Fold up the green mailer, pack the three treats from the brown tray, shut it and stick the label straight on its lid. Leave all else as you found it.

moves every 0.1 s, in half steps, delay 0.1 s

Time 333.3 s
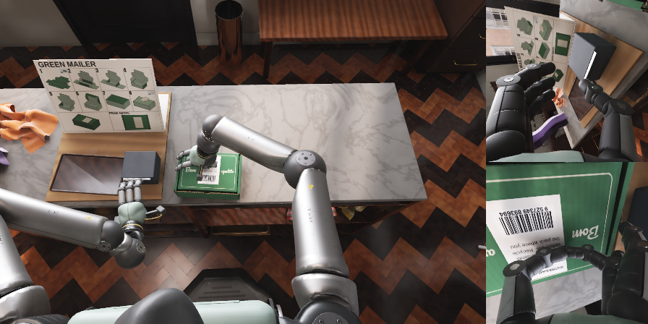C567 R459751356473596504404473504000t500492628i523577645m500504630r477578645e536659313 L414722321479542588510591459034t500527645i523475646m500475647r477475646e360643290

R530506520
R537506513m500478483
R537506504
R526506483
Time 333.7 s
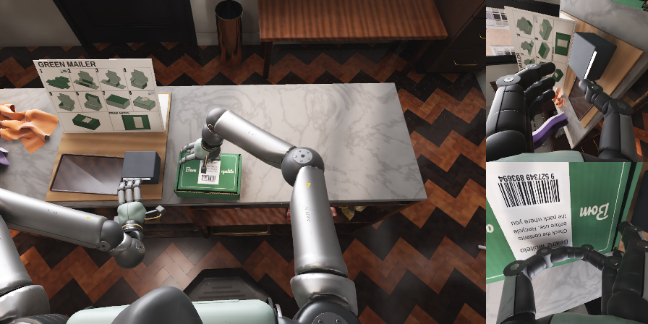C567 R463751362473596504404473503000t500493627i523577645m500504630r477578645e536657314 L414722322479543588510591459034t500527645i523475646m500475647r477475646e360643290

R515506463
R507506450
R503504448
R500504446
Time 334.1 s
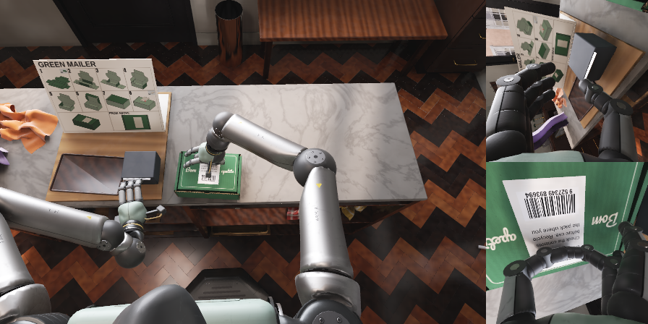C567 R466751357473596505404473503000t500493627i523577645m500504630r477578645e543658313 L414722322479543588509590459034t500527645i523475646m500475647r477475646e360643290

R497506447
R498506450
R499506451
R501506452
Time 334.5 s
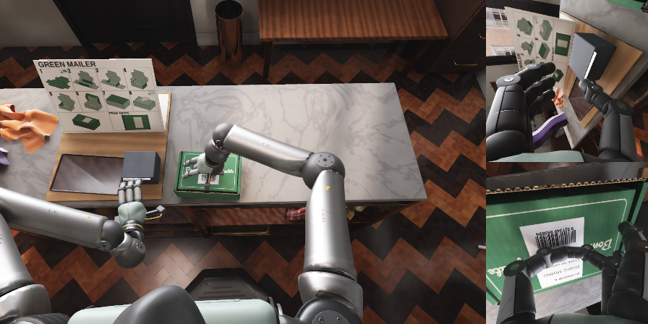C567 R466751346473596505404473503000t500493627i523577645m500504630r477578645e548660312 L414722322479542588509591459034t500527645i523475646m500475647r477475646e360643290

R500502453e514504497
R502476469e513488501
R511448486e520476502
R540442491502500501500e544470496
